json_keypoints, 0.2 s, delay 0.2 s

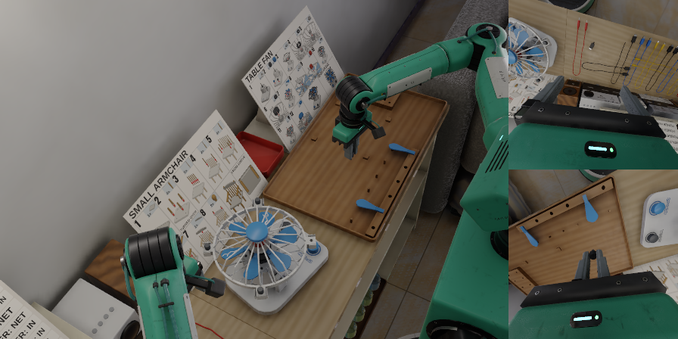R 471 -327 211, 0 1 -100, 25 97 1, 13. L 537 334 429, 0 0 -100, 0 100 0, 110. Base. Camera 140 598 1322, 37 -53 -76, -87 -47 -10
{"right": {"points": [471.0, -327.8, 330.9, 466.5, -342.9, 210.8, 474.8, -310.7, 211.0]}, "left": {"points": [536.9, 334.1, 548.7, 536.6, 398.9, 428.6, 536.7, 268.9, 428.7]}, "base": [0.0, 0.0, 0.000]}

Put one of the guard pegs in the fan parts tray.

{"right": {"points": [474.4, -411.6, 314.0, 469.8, -419.8, 194.0, 479.8, -402.5, 194.1]}, "left": {"points": [536.9, 334.1, 548.5, 536.6, 398.9, 428.5, 536.7, 268.9, 428.6]}, "base": [0.0, 0.1, 0.000]}
